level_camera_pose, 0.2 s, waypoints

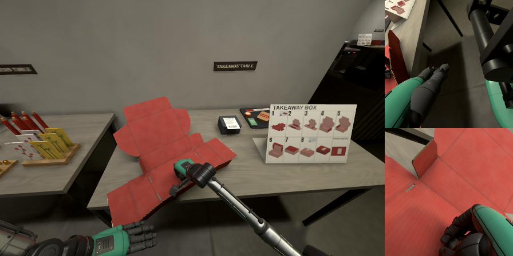R -51 567 341, -9 99 12, -58 -15 80, 4, tips 15 38 124, 21 57 125, 4 57 125, -13 58 121, -27 60 110. L -207 559 68, -8 100 -4, -89 -9 -44, 28, tips 56 -104 75, 27 -143 97, 4 -150 106, -18 -145 97, -40 -124 85. Base. Head -5 35. Camera 1365, 0 63 78, 100 -1 0
R487642335491599512442485580004t500500500i500500500m500500500r500500500l500500500 L448640267492600496411491456028t500500500i500500500m500500500r500500500l500500500 B500500500 E500500

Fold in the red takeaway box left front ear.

R488646335492599511442486581025t500479503m500500501 L445639270492600495411490456028m500497496l500499500
